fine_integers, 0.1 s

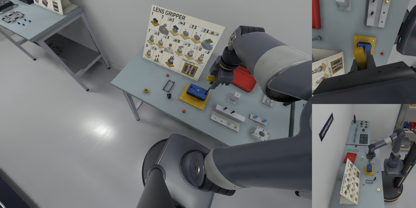R 405 114 161, 1 -1 -100, -92 -40 0, 17. Base. Head 30 64. Camera -6 185 611, 38 22 -90, 50 -87 0
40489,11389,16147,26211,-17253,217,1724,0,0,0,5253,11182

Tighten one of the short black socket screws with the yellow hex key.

40455,11398,16206,23655,-20639,87,0,9,-2,4,5230,11170
